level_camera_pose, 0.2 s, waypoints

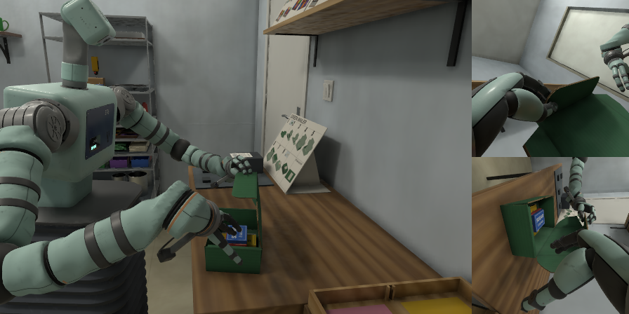R 7 350 588, 63 76 13, -8 -10 99, 81, tips 12 -10 103, 18 89 104, 3 89 105. L 36 299 865, 43 28 -86, 10 93 35, 0, tips 14 -47 100, 18 -60 104, 3 -57 105. Camera 1276, 0 27 96, 100 -2 0
R502587397563576513492490599081t500500500i500500500m500500500 L509575466543528414510593535000t500500500i500500500m500500500

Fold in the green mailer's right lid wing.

R506586393567573513490491599081t500499500 L510576466543529414509593536000t500483488i500514496m501519491
